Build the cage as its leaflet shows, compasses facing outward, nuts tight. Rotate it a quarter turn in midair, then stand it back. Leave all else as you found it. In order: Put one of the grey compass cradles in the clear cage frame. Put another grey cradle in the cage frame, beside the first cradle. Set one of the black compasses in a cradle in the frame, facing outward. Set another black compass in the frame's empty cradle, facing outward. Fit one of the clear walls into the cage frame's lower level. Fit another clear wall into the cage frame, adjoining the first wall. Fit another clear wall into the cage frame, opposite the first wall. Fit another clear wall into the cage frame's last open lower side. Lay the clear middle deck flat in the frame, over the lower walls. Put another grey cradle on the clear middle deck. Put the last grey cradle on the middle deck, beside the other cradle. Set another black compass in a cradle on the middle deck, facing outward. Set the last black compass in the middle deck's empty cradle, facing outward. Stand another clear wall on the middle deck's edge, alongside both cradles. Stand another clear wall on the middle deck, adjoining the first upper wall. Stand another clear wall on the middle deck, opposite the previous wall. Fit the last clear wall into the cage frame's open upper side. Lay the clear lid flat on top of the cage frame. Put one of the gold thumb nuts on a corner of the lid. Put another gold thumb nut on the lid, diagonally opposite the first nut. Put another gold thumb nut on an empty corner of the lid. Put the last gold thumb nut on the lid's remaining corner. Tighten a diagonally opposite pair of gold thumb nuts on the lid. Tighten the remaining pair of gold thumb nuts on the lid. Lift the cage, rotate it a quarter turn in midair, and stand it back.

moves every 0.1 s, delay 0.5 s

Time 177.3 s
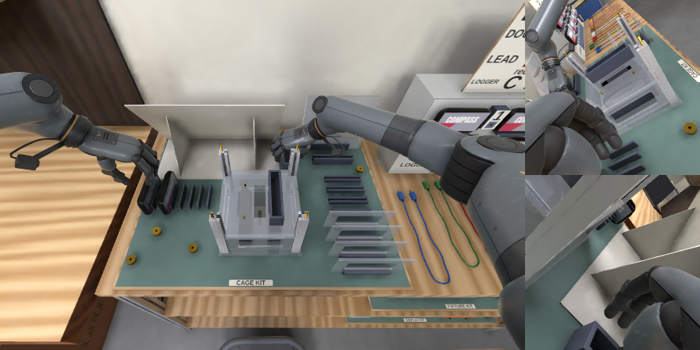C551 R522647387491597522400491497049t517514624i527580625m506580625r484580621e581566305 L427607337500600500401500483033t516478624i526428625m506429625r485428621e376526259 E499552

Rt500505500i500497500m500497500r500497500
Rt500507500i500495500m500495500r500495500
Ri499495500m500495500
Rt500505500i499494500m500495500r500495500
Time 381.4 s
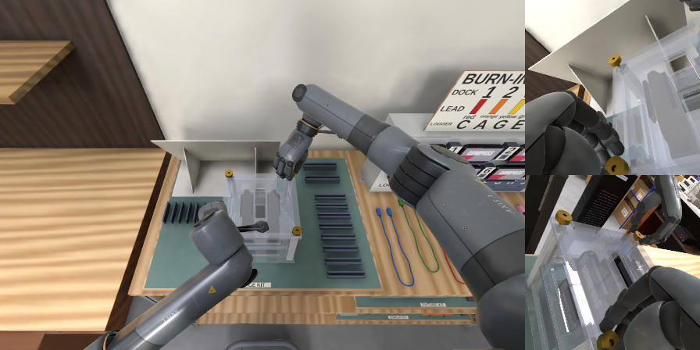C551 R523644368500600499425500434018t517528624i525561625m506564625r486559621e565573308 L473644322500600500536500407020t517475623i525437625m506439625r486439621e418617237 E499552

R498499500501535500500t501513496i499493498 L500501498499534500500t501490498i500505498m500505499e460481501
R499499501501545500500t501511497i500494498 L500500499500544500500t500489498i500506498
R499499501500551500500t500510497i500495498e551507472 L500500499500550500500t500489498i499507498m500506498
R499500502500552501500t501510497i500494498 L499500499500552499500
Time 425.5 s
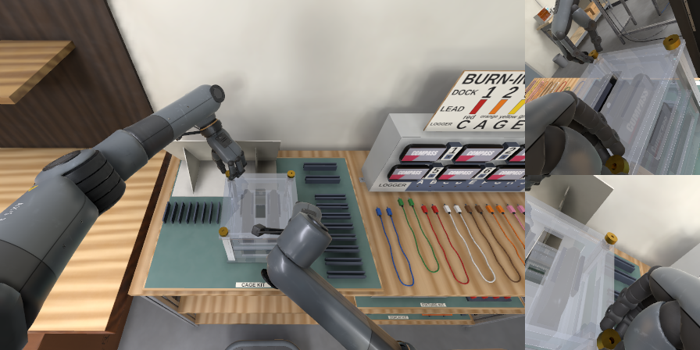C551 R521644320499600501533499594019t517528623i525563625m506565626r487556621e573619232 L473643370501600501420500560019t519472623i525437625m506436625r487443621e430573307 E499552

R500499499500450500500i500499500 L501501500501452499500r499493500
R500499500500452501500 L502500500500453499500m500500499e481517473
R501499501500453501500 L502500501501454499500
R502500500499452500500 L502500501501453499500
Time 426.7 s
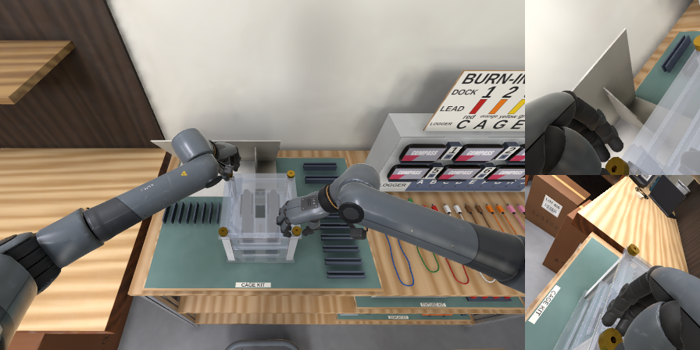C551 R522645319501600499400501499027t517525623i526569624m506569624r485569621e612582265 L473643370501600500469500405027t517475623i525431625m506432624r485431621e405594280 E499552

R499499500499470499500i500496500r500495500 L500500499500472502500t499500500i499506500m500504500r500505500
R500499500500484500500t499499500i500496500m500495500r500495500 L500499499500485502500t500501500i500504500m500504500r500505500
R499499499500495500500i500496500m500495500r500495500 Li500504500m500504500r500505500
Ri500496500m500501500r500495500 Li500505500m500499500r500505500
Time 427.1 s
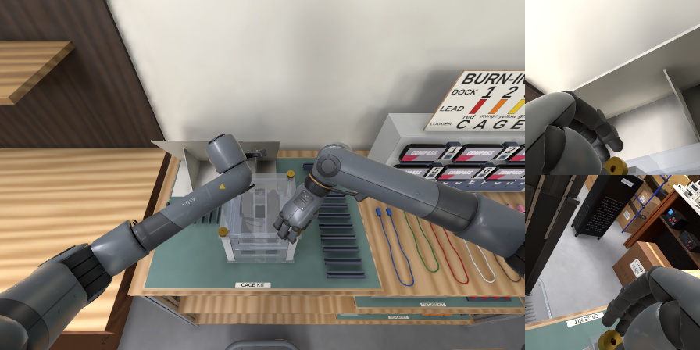C551 R523645319501600500430500429027t517525623i526569624m506569624r485569621e602582282 L473643371501600500544500410027t517475623i525431625m506432624r485431621e422603281 E499552

Rt500499500i500495500m500501500r500495500 L500500499t500498500i500501500m500501500r500504500
R500500500500503500500i500495500r500495500 L500501499499504500500t501493498i500503498m500502499
R500500500500514500500t500503500i500499500m500499500r500499500 L500501499499514500500t501488497i500505498m500504499
R499500500500527500500t500508499i500498499m500498500 L500501499500526500500t501487497i499507498e471500493
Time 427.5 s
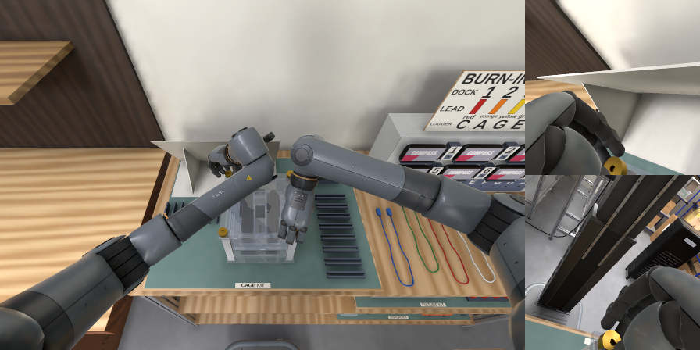C551 R523645319501600499467499406020t517528624i525564625m506564625r486563621e594581290 L472643370500600501578500438020t516474624i525438625m506436624r486437621e435604284 E499552

R499500499500539500500t501510498i500496498m500497499 L499501499500539500500m500504499r500501500
R499500499500547500500t501509498 L499501499500547500500
R499500500500551500500t502510497i500495498m500497498 L499501499500550500500e454487490
R499500500500551500500t502511497m500496498 L499501499499551500500t500488497
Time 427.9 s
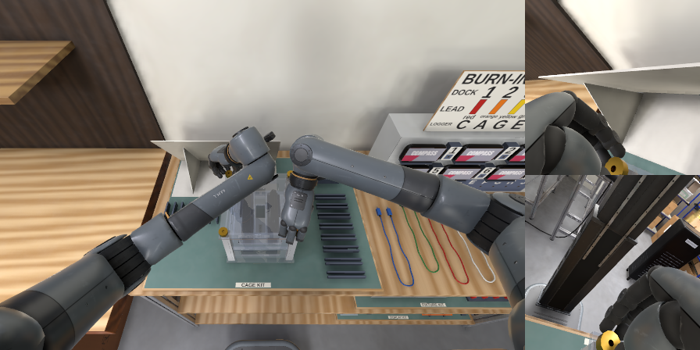C551 R523645319501600499466499406020t517525624i525560625m506564625r487556621e594581290 L472643371500600500577500436018t517473623i525439625m506437625r487443621e435604284 E499552

R499500500501551501500t502512497i499494498 L498501500499551499500
R499500500501550501500 L498501500500550499500
R500500501500550501500i499493498 L498501500500550499500
R500500501500549501500e499525457 L498501501500549500500
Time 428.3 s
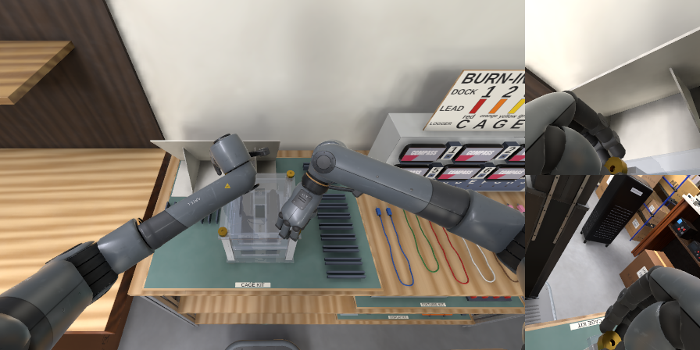C551 R522645319501600498422500438017t516528624i525560624m506563625r487557621e603582280 L473643371499600500533501406016t517471623i525440624m506438624r487444621e419603281 E499552

R500500501501548500500m500495498 L497501502499547500500
R500500501501548499500 L497501502499546500500
R500500501500549499500 L498501503499548500500
R501500501500550500500 L498500503500550499500
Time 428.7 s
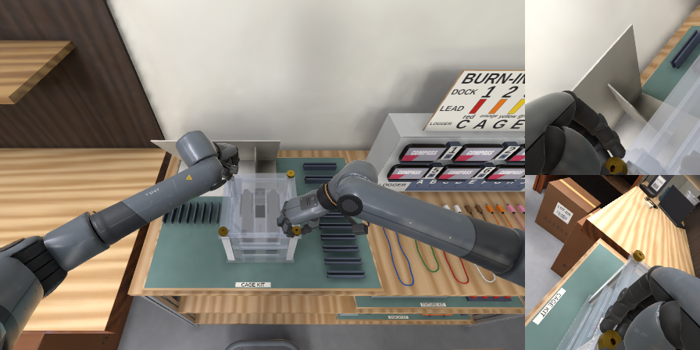C551 R522645319500600498400501510016t516529623i525560624m506564624r487557621e613582264 L473643370499600500459500409015t517471623i525440625m506438625r487444621e404593281 E499552

R501501501500552499500 L499500503500552499500
R501500501500551499500 L500500503499550500500
R502500501500543499500 L501500503499542500500
R502500500500533499500t502507498i499493497 L501500503500533500500t499491498
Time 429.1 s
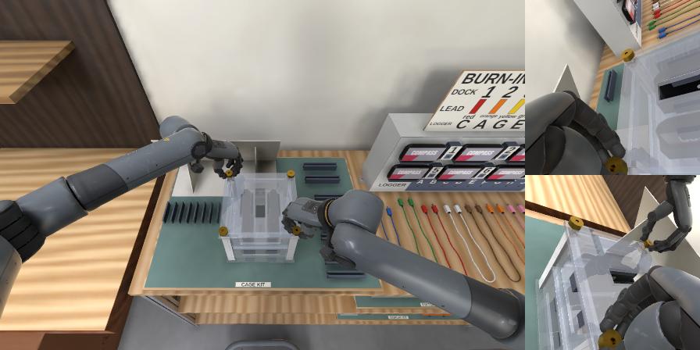C551 R521644319499600499432500573016t516530623i525561625m506564625r487557621e608597246 L473643370499600501409499458016t517471623i525440625m506438625r487444621e401580290 E499552

R502500499500519498500t500503499i500497499m500498499 L502500502500519500500t500497499i500503499m500501499
R502500499499507499500t499500500i500501500m500501500 L502500502500507501500t500501500i500499500m500499500
Rt499499500i500501500m500502500r500502500 Lt500501500i500499500m500499500r500498500
R501500500500498499500t499498500i500501500m500502500r500503500 L502500501500499501500t499502500i500499500m500498500r500497500
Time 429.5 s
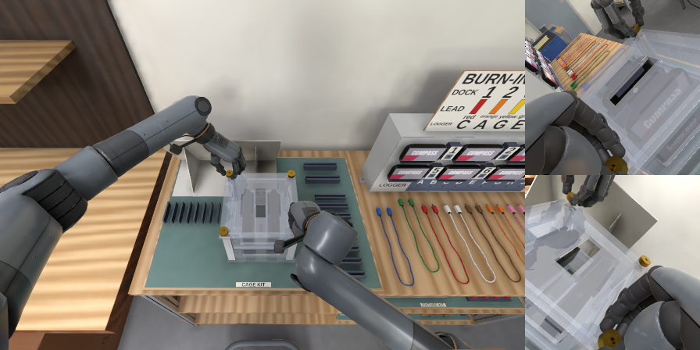C551 R521644320498600500500500600016t517530623i525561625m506564625r487557621e587614235 L473643370501600501405500531016t518470623i525439625m506437625r487444621e418576302 E499552

R501500500500489499500t500498500i500502500m500502500r500503500 L502500501500489500500t499502500i500498500m500498500r500497500
R501500500499477500500t500496500i500503500m500504500r500504500e528489502 L502500501500477500500t499504500i500496500m500496500r500496500
R501500499500464500500i500503500m500502500 L501500500500465500500
R500500498500453500500 L500500500500455500500t499503500i500498500e451509472
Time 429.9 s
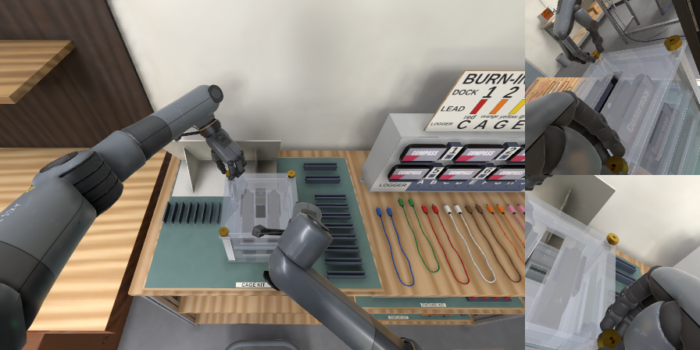C551 R521644320499600501532499595018t517529623i525562625m506565625r487557621e576618233 L473643370501600500419501559018t518471623i525438625m506436625r487444621e429574306 E499552

R499500498500449500500t500500499i500503500r500503500 L499499499501450500500t500501500i500498500m500499500r500497500
R499499499500450500500t500501500r499507500 L500499499501451499500t500499500r499493500
R500499500500450500500 L502500500500452499500e476519469
R500500501500450501500t500500501 L502500501500452499500e490533467
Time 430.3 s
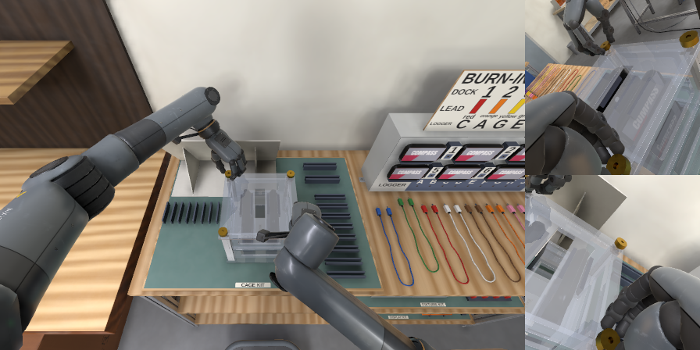C551 R521644319499600500516500599023t517526623i525565625m506568625r486560621e581616234 L473643370500600500410500544024t518475624i525435625m506434625r486440621e423575304 E499552

R501500500499450501500 L502500502501451499500t499499500
R502499500499449500500 L502500502502449500500
R502499501500449500500i500499500 L501500501501449500500
R501499500500448501500e489487540 L500499501501449500500
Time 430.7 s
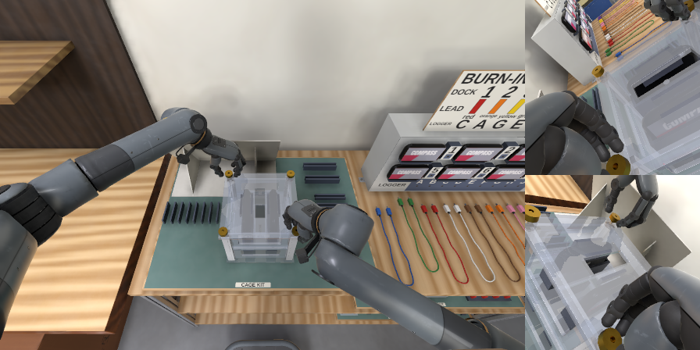C551 R521645319500600499447500585027t517525623i525569625m506569625r486565621e603603241 L473643370499600501403499476028t517477623i525432625m506431625r486436621e404579293 E499552

R501499500499448501500 L500500501501448501500
R500499500499448500500 L500500501501448501500
R500499500499448500500 L499500501500449501500
R499499500499448500500t500502500i500497500m500499500r500498500 L499500501500449501500t500499500i500503500m500501500r500501500
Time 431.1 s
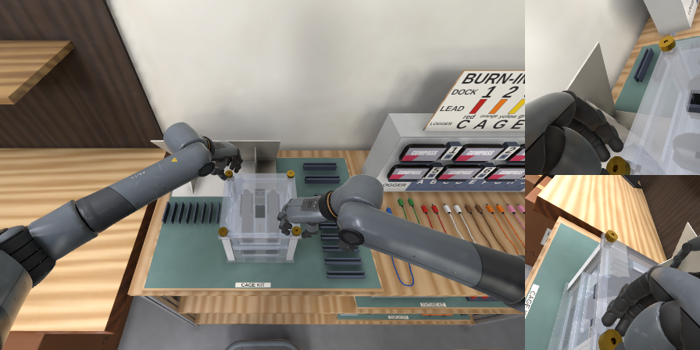C551 R522645318501600499404501526027t517525624i526569625m506569625r485569621e614583260 L473643370500600500444500417028t517476624i525432625m506431625r485432621e403592281 E499552

R499499500499454499500t500506500i499494500m500495500r501494500 L499501500500456501500t500495500i499507500m500505500r500505500
R500499500499464499500t500506500i499494500 L500500500500466502500m500505500
R499499499499478500500t500500499i499493500m500495500r501494500 L500500499500478502500t501500500i499507499m500505500r500505500
R499500499500491500500t500499499i499493499m500495500r501494500 L500499499500491501500t501501500i499507500m500505500r500505500
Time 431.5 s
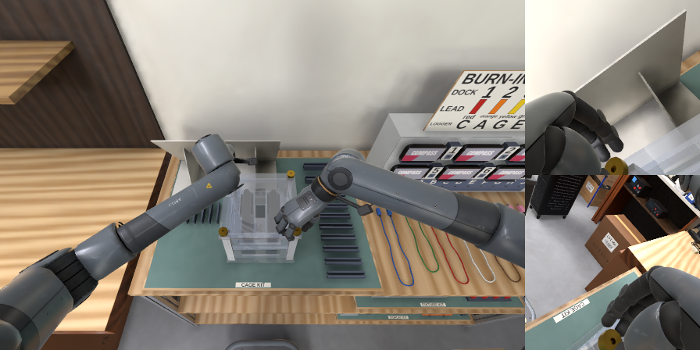C551 R523645319501600500412500452027t517525624i525568625m506569625r485569621e607580277 L473643371501600500517500402027t517475624i525432625m506431625r485432621e417603278 E499552

Rt500504499i500498499m500499500r501494500 Lt500499500i500503500m500501500r500505500
Rt500511498i500497498m500500499 Lt500493499i500503499m500502499r501506500
Rt501515497i500495498m500499499 Lt501488497i500505497m500503498
R499499499500508500500t501516496i499493498m500497499 L500501499499509501500t501486496i499508496m500504497
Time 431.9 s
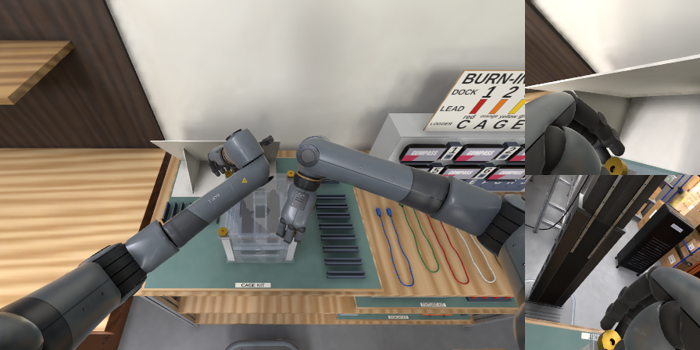C551 R523645319501600499460500408019t517528624i525563625m506565625r486564621e595580289 L473644370501600500573499432020t516473624i525437625m506435625r486435621e435606282 E499552

R499499498500519500500 L499501498499523501500t501491497i500506497m500504498e475501494
R498500498500533500500i499492497m500496498 L498500498500538500500t500492498i500505499m500505499r500501500
R497500498500544500500 L498500498500550500500t500490498i500505499m500505499
R498499499500550500500e531497467 L498500498500556500500t500488497i500506498e448488488
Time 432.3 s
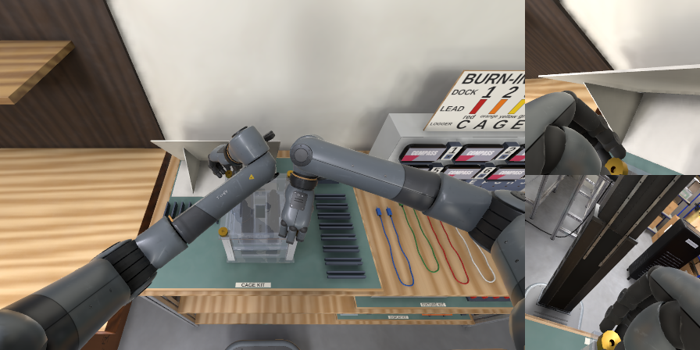C551 R523645319501600499467500405017t517528624i525561625m506563625r487557621e594580291 L473643371501600501578500438018t517473624i525440626m506436625r486442621e438606283 E499552

R498499499500551501500 L498501499500558500500t501487497m500505498
R498500500500551501500 L498501499499558499500
R499500500500551501500 L497501500499559499500
R499500501500548500500 L497501501500555499500
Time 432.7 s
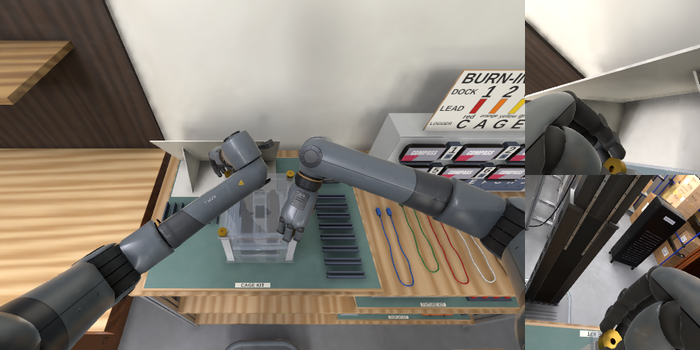C551 R523645319501600499442500418016t516530624i525560625m506564625r487557621e598581286 L472644370500600500555500416015t517471623i525442624m506437624r487444621e428606280 E499552

R499499501501545500500t504513496i499493498m500495498 L497500501500551499500
R499499501501543501500 L497501502500549499500
R499500501501543501500e487538459 L497501503500548500500
R499500501501543500500 L498500503500549500500t498487496
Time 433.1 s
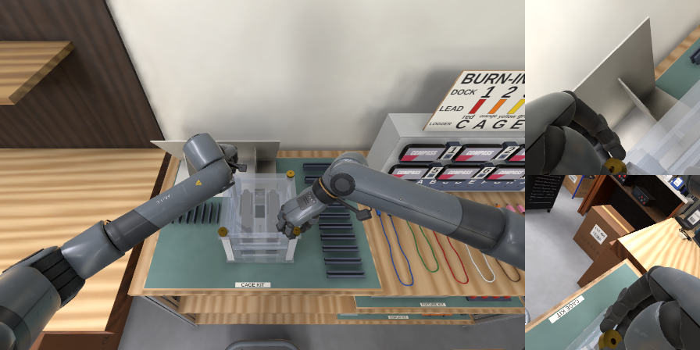C551 R522645319501600498402500481016t515530624i525560624m506564624r487557621e611580271 L473643370499600500473500404014t518471623i524442624m506437625r487445621e408599278 E499552

R499500501500546499500 L498500504499552499500
R500500502500550499500 L498500504499555499500
R501500502500551499500 L500500504500548499500
R501500502500550499500 L501500503500537500500t498491498i500506499m500504499
